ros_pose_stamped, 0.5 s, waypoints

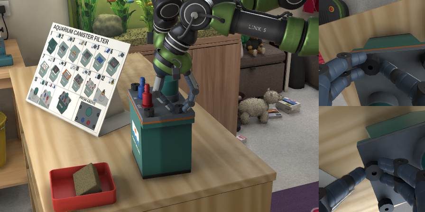R 665 -109 207, 5 12 -99, 2 99 12, 16, tips 0 -16 143, 12 17 145, -12 17 146. L 637 66 207, -13 -4 -99, 99 -7 -13, 16, tips 0 18 144, 12 -15 146, -12 -16 146. Base. Camera 736 1124 672, -5 -91 -40, -100 6 -2
right_pose: {position: {x: 0.6655, y: -0.1088, z: 0.2072}, orientation: {x: 0.009, y: 0.998, z: 0.058, w: 0.025}}
right_gripper: {position: 0.0156}
right_thumb: {thumb_x: 0.0000, thumb_y: -0.0160, thumb_z: 0.1434}
right_index: {index_x: 0.0115, index_y: 0.0166, index_z: 0.1453}
right_middle: {middle_x: -0.0115, middle_y: 0.0169, middle_z: 0.1456}
left_pose: {position: {x: 0.6371, y: 0.0661, z: 0.2065}, orientation: {x: -0.727, y: -0.683, z: 0.060, w: 0.030}}
left_gripper: {position: 0.0164}
left_thumb: {thumb_x: 0.0000, thumb_y: 0.0177, thumb_z: 0.1443}
left_index: {index_x: 0.0115, index_y: -0.0153, index_z: 0.1456}
left_middle: {middle_x: -0.0115, middle_y: -0.0163, middle_z: 0.1461}
base: {forward: 0.0000, left: 0.0000, turn_left: 0.000}

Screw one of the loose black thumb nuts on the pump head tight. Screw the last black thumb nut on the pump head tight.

right_pose: {position: {x: 0.6677, y: -0.1079, z: 0.2082}, orientation: {x: -0.401, y: 0.914, z: 0.066, w: -0.002}}
right_gripper: {position: 0.0338}
right_thumb: {thumb_x: 0.0000, thumb_y: -0.0270, thumb_z: 0.1456}
right_index: {index_x: 0.0115, index_y: 0.0251, index_z: 0.1464}
right_middle: {middle_x: -0.0115, middle_y: 0.0253, middle_z: 0.1467}
left_pose: {position: {x: 0.6354, y: 0.0673, z: 0.2075}, orientation: {x: -0.383, y: -0.921, z: 0.067, w: 0.003}}
left_gripper: {position: 0.0352}
left_thumb: {thumb_x: 0.0000, thumb_y: 0.0289, thumb_z: 0.1455}
left_index: {index_x: 0.0115, index_y: -0.0247, index_z: 0.1467}
left_middle: {middle_x: -0.0115, middle_y: -0.0239, middle_z: 0.1461}
base: {forward: 0.0002, left: 0.0000, turn_left: 0.000}
